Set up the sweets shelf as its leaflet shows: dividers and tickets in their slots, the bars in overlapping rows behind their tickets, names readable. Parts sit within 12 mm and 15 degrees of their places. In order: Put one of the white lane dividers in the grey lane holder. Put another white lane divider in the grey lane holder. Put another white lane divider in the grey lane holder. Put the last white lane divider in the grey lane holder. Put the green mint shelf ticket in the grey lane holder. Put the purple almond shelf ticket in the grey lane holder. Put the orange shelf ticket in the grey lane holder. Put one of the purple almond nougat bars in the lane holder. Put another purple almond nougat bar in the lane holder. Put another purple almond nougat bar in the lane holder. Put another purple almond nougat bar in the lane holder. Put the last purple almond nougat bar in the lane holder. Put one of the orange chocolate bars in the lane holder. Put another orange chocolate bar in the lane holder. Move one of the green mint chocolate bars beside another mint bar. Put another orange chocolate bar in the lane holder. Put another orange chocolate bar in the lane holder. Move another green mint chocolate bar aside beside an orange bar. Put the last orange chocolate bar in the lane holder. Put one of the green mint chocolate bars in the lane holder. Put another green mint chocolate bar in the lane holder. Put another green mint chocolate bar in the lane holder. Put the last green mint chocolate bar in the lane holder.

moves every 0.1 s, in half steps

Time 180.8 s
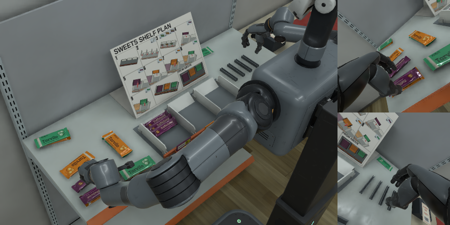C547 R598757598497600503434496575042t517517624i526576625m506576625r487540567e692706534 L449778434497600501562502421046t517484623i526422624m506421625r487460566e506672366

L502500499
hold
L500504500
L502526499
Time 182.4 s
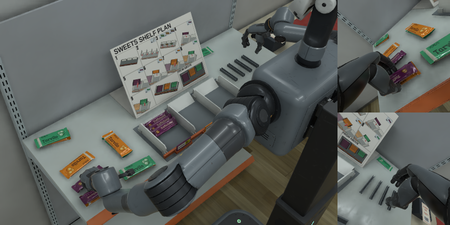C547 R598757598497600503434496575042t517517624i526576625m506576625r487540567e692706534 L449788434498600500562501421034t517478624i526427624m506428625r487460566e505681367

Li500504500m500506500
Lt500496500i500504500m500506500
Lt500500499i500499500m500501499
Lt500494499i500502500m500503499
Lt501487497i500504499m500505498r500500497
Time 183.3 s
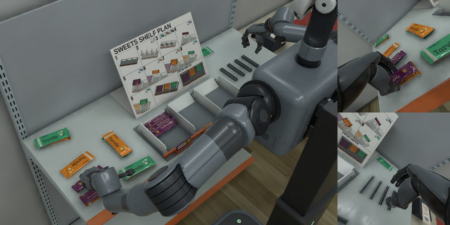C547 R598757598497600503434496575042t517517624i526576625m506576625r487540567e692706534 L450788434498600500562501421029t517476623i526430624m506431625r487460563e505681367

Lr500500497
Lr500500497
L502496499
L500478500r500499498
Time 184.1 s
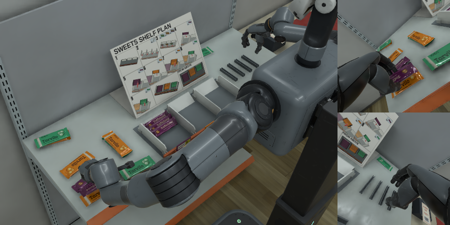C547 R598757598497600503434496575042t517517624i526576625m506576625r487540567e692706534 L450776435498600501559502419029t517476623i526431625m506431625r487458558e507671366

L537456539506556508500e520512481
L543470547506568511500e510522490
L546476550506572511500e500524497
L548480553506574511500
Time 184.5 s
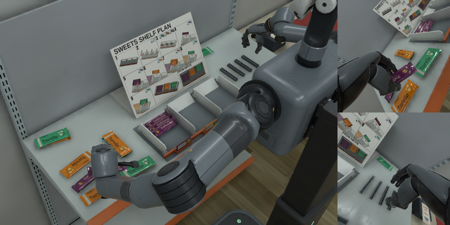C547 R598757598497600503434496575042t517517624i526576625m506576625r487540567e692706534 L459768443492599507515509402029t517476623i526431625m506431625r487458557e509673364

L551480554504574512500
L553482552504574515500
L553484555503572516500
L551486556501572517500
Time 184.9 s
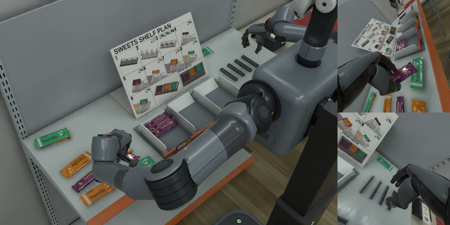C547 R599757598497600503434496575042t517517624i526576625m506576625r487540567e692706534 L468765453488598515467510406029t517476623i526431625m506431625r487458557e504675368

L549486558500572518500
L551488559498572520500e464522535
L554492560496570521500e467546532
Re502500499 L554502560496570521500e465560539
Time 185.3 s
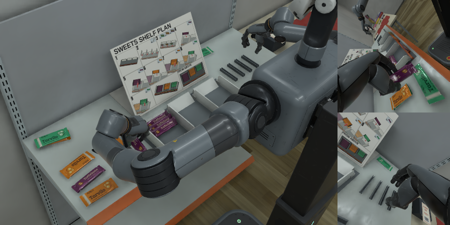C547 R598757598497600503434496575042t517517624i526576625m506576625r487540567e692706534 L479763467483596522418499443029t517476623i526431625m506431625r487458557e496679376

L554506560496570524500e465566546
L553512562495568525500e464568557
L552516564493568526500
L550518562491568528500
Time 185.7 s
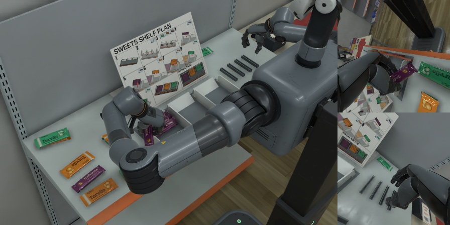C547 R598757598497600503434496575042t517517624i526576625m506576625r487540567e692706534 L489765481478593529402480492029t517476623i526431625m506431625r487458557e488693389

L552520561491566528500
L549522558490566529500
L547522555490564532500
L543520550488560530500
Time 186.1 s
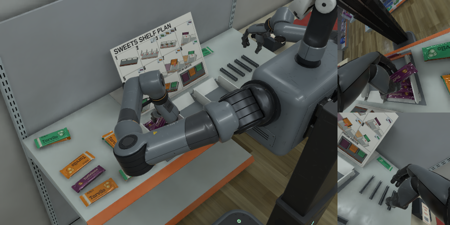C547 R598757598497600503434496575042t517517624i526576625m506576625r487540567e692706534 L498769493474591534414462535029t517476623i526431625m506431625r487458557e483704409

L540520543489554527500
L526516528492540522500
L513512513494526515500
L505506503496514508500
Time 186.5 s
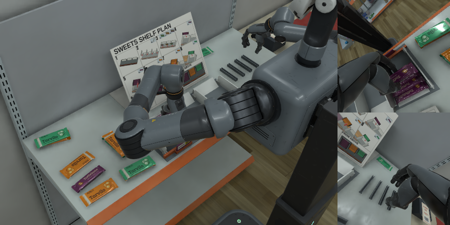C547 R599757598497600503434496575042t517517624i526576625m506576625r487540567e692706534 L504773502470588537441452565029t517476623i526431625m506431625r487458557e482707424

hold
Li499507498m500507498r500499499
hold
L502502499
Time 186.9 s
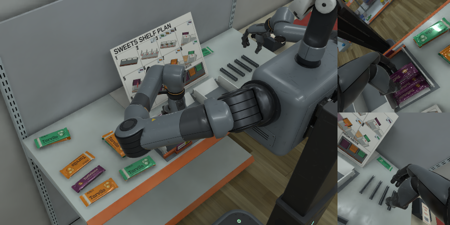C547 R598757598497600503434496575042t517517624i526576625m506576625r487540567e692706534 L505773502469587538445451568029t517476623i526431625m506431625r486457556e482707425

L503520497499498498500
L503538497497496500500
L503544497497496500500
L503540497
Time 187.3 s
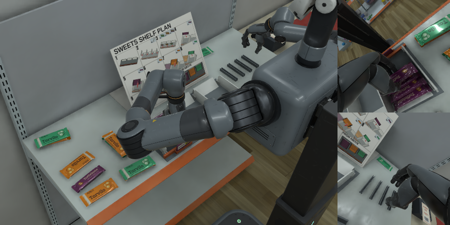C547 R599757598497600503434496575042t517517624i526576625m506576625r487540567e692706534 L505779502469588536443452567029t517476623i526431625m506431625r486457556e483710426

L503532500
L503522500
hold
L500502500
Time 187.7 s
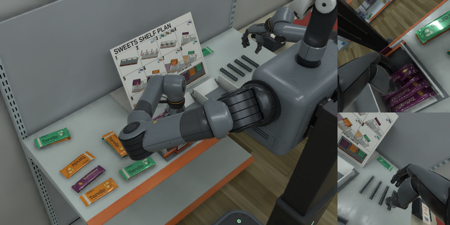C547 R599757598497600503434496575042t517517624i526576625m506576625r487540567e692706534 L506785502469588535443453567029t517476623i526431625m506431625r486457556e484712426

hold
hold
L502500499498500501500t501492499i500504499m500504499
L500500497t501500500i500501500m500501500
Lt500501500i500499500m500499500
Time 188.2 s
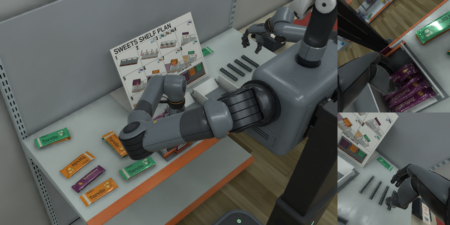C547 R599757598497600503434496575042t517517624i526576625m506576625r487540567e692706534 L506785502468588535443453567031t517478624i526430625m506430625r486457556e484712426

L502498499t500501500i500498500m500498500
Lt500501500i500497500m500497500
L503500497t500502500i500497500m500497500
Lt500504500i500496500m500496500r500502504
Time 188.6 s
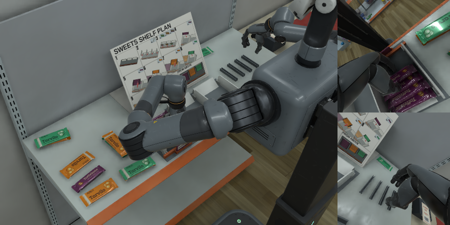C547 R599757598497600503434496575042t517517624i526576625m506576625r487540567e692706534 L506785501468588535443453567036t517479624i526426625m506427625r486457556e484712426

L502500496r500503506
Lr500502507
L502500496r500501506
L502500496r500500504
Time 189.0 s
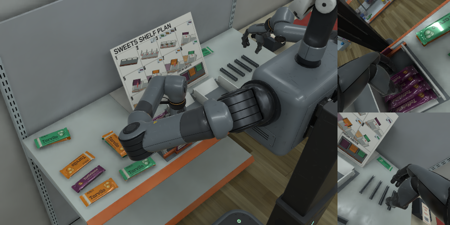C547 R598757598497600503434496575042t517517624i526576625m506576625r487540567e692706534 L506785501468588535443453567041t517482624i526424625m506424625r487460564e484712426

L503500495r500500503
hold
hold
hold
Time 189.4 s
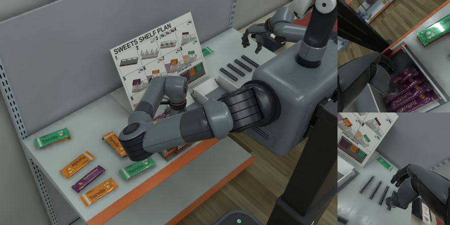C547 R599757598497600503434496575042t517517624i526576625m506576625r487540567e692706534 L507785500468588535443453567042t517482624i526424625m506424625r487460566e484712425

L507476492t500503500i500498500m500497500
L511452486
L509436485502498499500i500498500
L499436486502490496500
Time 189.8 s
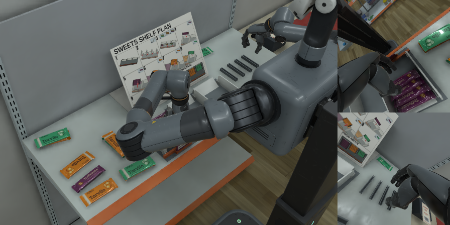C547 R599757598497600503434496575042t517517624i526576625m506576625r487540567e692706534 L508775497468588535442453566047t517485624i526422625m506421625r487460567e482709423

L481456482507474487500m500500499
L461480475510458477500
L448496468513444471500
L441502463513438471500
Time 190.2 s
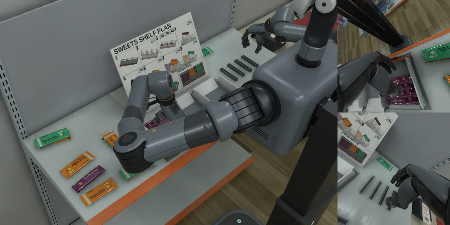C547 R598757598497600503434496575042t517517624i526576625m506576625r487540567e692706534 L500771491472591532416461538047t517485624i526422625m506422624r487460567e483703409

L442502460513436471500
L444500460513436471500
L443502461511434473500
L441502463511434476500
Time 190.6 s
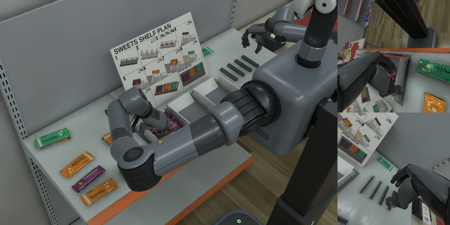C547 R599757598497600503434496575042t517517624i526576625m506576625r487540567e692706534 L488772481477594527403480489047t517485624i526422625m506422624r487460567e487697392

L441500465510434477500
L439500467510432477500
L441500465508432478500
L443500461506432479500
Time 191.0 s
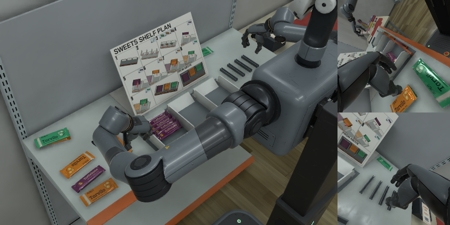C547 R598757598497600503434496575042t517517624i526576625m506576625r487540567e692706534 L477771473481596522419498441047t517485624i526422625m506422624r487460567e493691381

L442500460505432481500
L440500458505432481500e528486465
L442500457503432482500
L441502455502430483500
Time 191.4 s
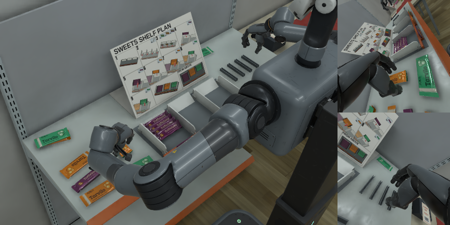C547 R598757598497600503434496575042t517517624i526576625m506576625r487540567e692706534 L465771464486598516460509409047t517485624i526422625m506422624r487460567e498687374

L439502460500430484500
L439504462500430484500
L440504464500430487500
L440502464498430488500
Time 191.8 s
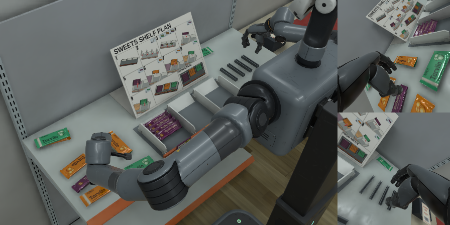C547 R598757598497600503434496575042t517517624i526576625m506576625r487540567e692706534 L453772456491599510513511401047t517485624i526422625m506422624r487460567e501682371

L440500464496430488500
L444500466494432489500
L459506474495448494500
L473512483497466497500
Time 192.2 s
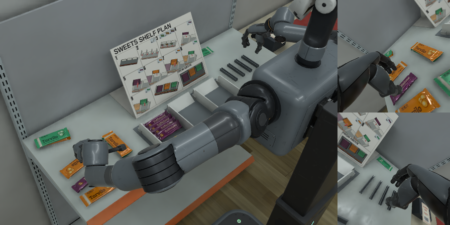C547 R599757598497600503434496575042t517517624i526576625m506576625r487540567e692706534 L442773450495600503555505417047t517485624i526422625m506422624r487460567e498672375

L481516487497472497500
L483516488497474497500
L484522490497476500500
L489536493497478500500
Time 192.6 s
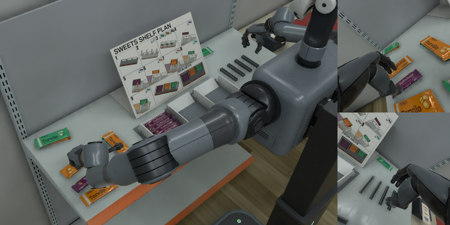C547 R599757598497600503434496575042t517517624i526576625m506576625r487540567e692706534 L439776448497600501568503427047t517485624i526422625m506422624r487460567e495670379

L496532498497486500500
hold
hold
L502500499
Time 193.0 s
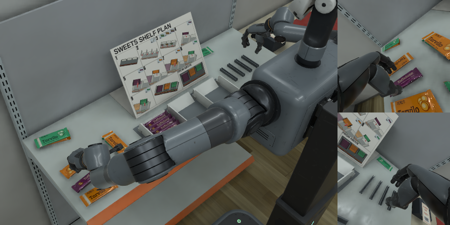C547 R598757598497600503434496575042t517517624i526576625m506576625r487540567e692706534 L438780448497600500573502432047t517485624i526422625m506422624r487460567e493672380

hold
L501518502500500497500
L505544503
L507550502
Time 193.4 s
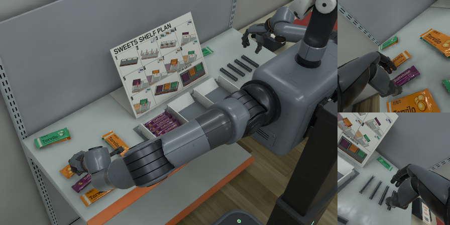C547 R599757598497600503434496575042t517517624i526576625m506576625r487540567e692706534 L439786448498600500573501432047t517485624i526422625m506422624r487460567e492676381

L502540499
L499524498
hold
hold
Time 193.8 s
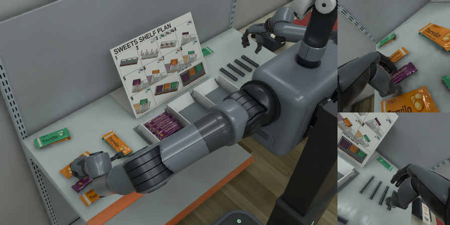C547 R598757598497600503434496575042t517517624i526576625m506576625r487540567e692706534 L439791448498600500573501432047t517485624i526422625m506422624r487460567e492682380

hold
hold
Lt500496500i500504500m500503500
L501502502t500495500i500505500m500504500
Lt500495500i500505500m500504500
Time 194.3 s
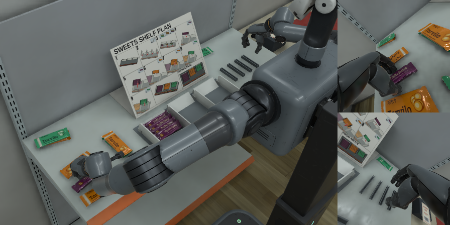C547 R598757598497600503434496575042t517517624i526576625m506576625r487540567e692706534 L439791448498600500573501432042t517482624i526425625m506424624r487460567e492682381

Lt500495500i499505500m500504501
L500500500i499505500m500504501
Lt500496500i499505500m500505500
Lt500495500i500503500m500506500
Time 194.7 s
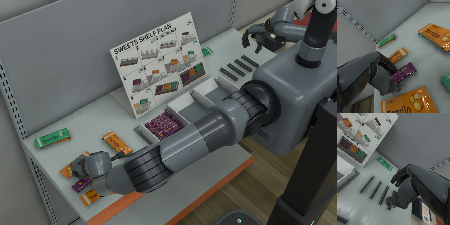C547 R599757598497600503434496575042t517517624i526576625m506576625r487540567e692706534 L439791448498600500573501432033t517479624i526430625m506429625r487460567e492682381

Lt500500499i500500499m500506500
Lt500497499i500503499m500502499
Lt501490498i500506499m500503498r500500498
Lt501483497i499508499m500505498r500500497
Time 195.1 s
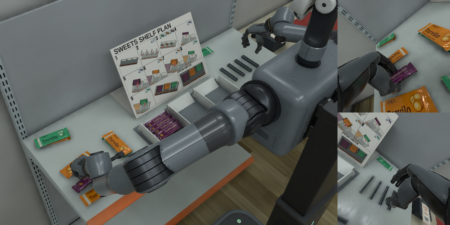C547 R599757598497600503434496575042t517517624i526576625m506576625r487540567e692706534 L439791448498600500573501432031t517479624i526431624m506432625r487460566e492682381

Lt501482496i499508498m500506497
Li499509498m500507497r500500497
L500496500r500500497
L500480500t502484496r500500497
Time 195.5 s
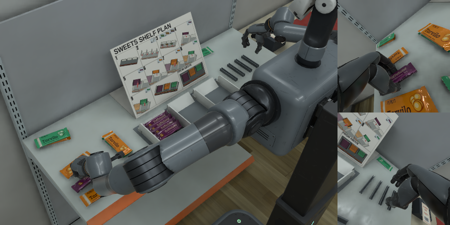C547 R599757598497600503434496575042t517517624i526576625m506576625r487540567e692706534 L439791448498600500573501432029t516477623i525432625m506431624r487460563e492682380

L500458500r500500497
L504432502
L516416507501500502500r500499497
L545426527505502506500
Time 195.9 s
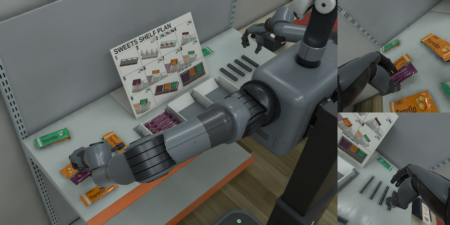C547 R598757598497600503434496575042t517517624i526576625m506576625r487540567e692706534 L440780449498600500573502432029t516477623i525432625m506431624r487460559e494669380

L580452551510504510500
L603474566516506513500m500507498r500499499
L608486572517506515500
L610492573517506515500
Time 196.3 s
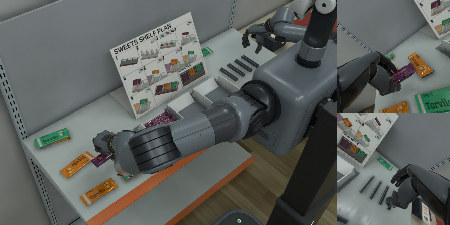C547 R599757598497600503434496575042t517517624i526576625m506576625r487540567e692706534 L460770462488599511570516430029t516477623i525432625m506431624r487458557e495664380

L610492573516506513500e491550495
L609498574516506513500e489580496
Re502500499 L608504580514506514500e488612502
L610514578514504514500e496638508
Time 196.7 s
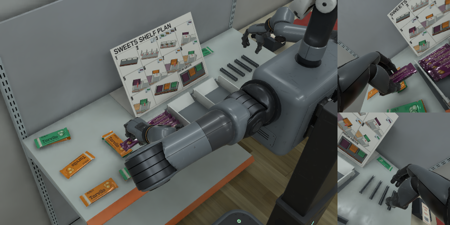C547 R599757598497600503434496575042t517517624i526576625m506576625r487540567e692706534 L484770479478595522564531430029t516477623i525432625m506431624r487458557e493681379

L606518576514504514500e508648522
L602516569513504513500e520640530
L594510562512504511500e525620534
L572510544512504511500e525588531
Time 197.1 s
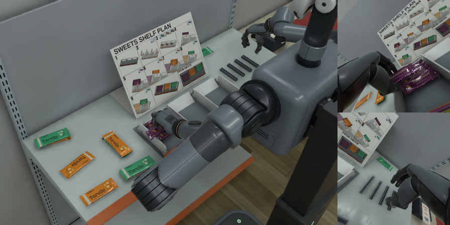C547 R598757598497600503434496575042t517517624i526576625m506576625r487540567e692706534 L506773494469590532559544432029t516477623i525432625m506431624r487458557e497711385

L545512527510504510500
L522510511t503484497r500499499
L507504502503502500500
hold
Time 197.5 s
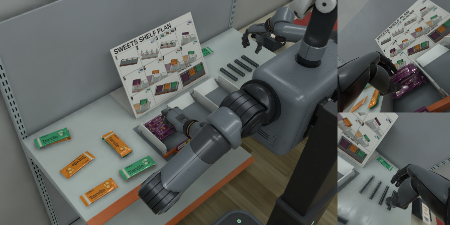C547 R599757598497600503434496575042t517517624i526576625m506576625r487540567e692706534 L512775498466586537555550433029t517477624i525432625m506431624r486457556e500718388

L499500498500500500500
hold
L500502500
L501518502502500499500
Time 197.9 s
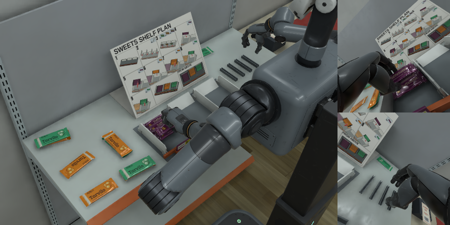C547 R599757598497600503434496575042t517517624i526576625m506576625r487540567e692706534 L512775498466586537555550433029t517477624i525432625m506432624r486457556e500718388

L504536502
L503542500502500499500
L502538499
L502532499
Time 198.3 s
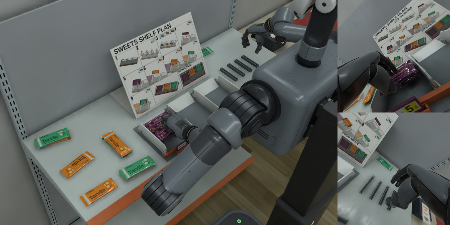C547 R598757598497600503434496575042t517517624i526576625m506576625r487540567e692706534 L512783498467586538555551434029t517477624i525432625m506432624r486457556e502722389

L500524500
L500512500
hold
hold
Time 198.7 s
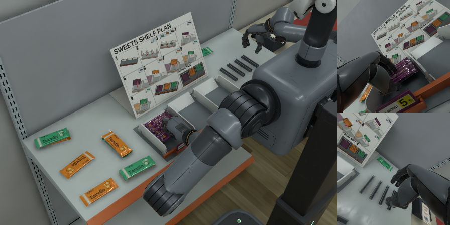C547 R598757598497600503434496575042t517517624i526576625m506576625r487540567e692706534 L512786498467586538556551434029t517477624i525432625m506432624r486457556e503723390

L502500499t501488497i499508498m500505499
Lt500496499i500503499m500502499
L502500499t500501500i500499500m500499500
Lt500501500i500498500
